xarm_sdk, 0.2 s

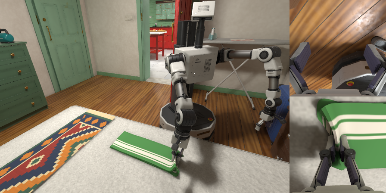R 676 -540 540, 9 -20 -97, -72 -69 8, 8. L 563 248 407, 0 0 -100, 0 -100 0, 96. Camera 1101 -828 1122, -85 29 -45, 33 94 -3
right.set_servo_cartesian([675.8, -539.9, 540.1, 175.4, -12.1, -45.4])
right.set_gripper_position(67)
left.set_servo_cartesian([563.3, 248.2, 407.1, -179.9, 0.0, 0.0])
left.set_gripper_position(850)

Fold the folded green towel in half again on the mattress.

right.set_servo_cartesian([676.0, -540.0, 540.2, 175.9, -12.0, -45.5])
right.set_gripper_position(59)
left.set_servo_cartesian([563.2, 248.3, 407.1, -179.8, 0.0, 0.0])
